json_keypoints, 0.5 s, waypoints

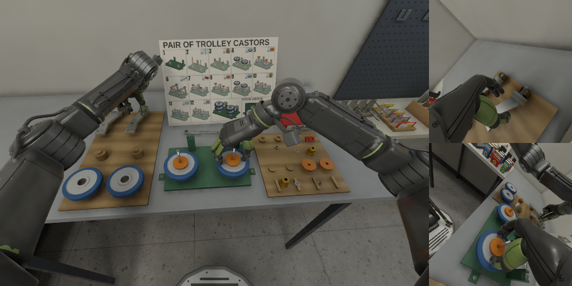R 416 -51 73, 0 1 -100, -7 100 1, 53, tips 15 14 125, 24 82 125, 6 81 125, -10 41 64, -21 40 58. L 646 296 57, 1 1 -100, -30 -95 -1, 44, tips 15 -17 124, 24 -76 125, 6 -76 125, -10 -40 66, -21 -39 60. Base. Head 0 48. Camera 102 0 489, 67 0 -75, 0 -100 0
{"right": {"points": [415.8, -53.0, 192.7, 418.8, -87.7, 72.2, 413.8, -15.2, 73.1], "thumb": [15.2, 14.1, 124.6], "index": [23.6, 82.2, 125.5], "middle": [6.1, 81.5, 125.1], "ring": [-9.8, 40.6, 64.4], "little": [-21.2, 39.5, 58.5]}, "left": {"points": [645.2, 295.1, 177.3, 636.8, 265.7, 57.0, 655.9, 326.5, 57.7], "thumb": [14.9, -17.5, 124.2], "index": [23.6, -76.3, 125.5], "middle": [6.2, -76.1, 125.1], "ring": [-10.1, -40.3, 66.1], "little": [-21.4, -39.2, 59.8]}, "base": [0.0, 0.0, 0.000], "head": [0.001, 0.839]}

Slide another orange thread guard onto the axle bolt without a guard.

{"right": {"points": [416.9, -53.9, 232.1, 419.0, -88.6, 111.5, 414.3, -15.1, 112.7], "thumb": [15.2, 12.1, 124.9], "index": [23.6, 80.1, 125.5], "middle": [6.1, 81.0, 125.4], "ring": [-9.7, 40.6, 65.8], "little": [-21.0, 38.7, 59.1]}, "left": {"points": [645.9, 294.9, 177.1, 636.7, 265.6, 56.7, 656.3, 327.1, 57.5], "thumb": [14.9, -18.5, 123.9], "index": [23.6, -76.5, 125.4], "middle": [6.2, -75.3, 125.1], "ring": [-10.1, -40.3, 66.2], "little": [-21.1, -39.3, 59.9]}, "base": [0.0, -0.1, 0.000], "head": [0.004, 0.837]}
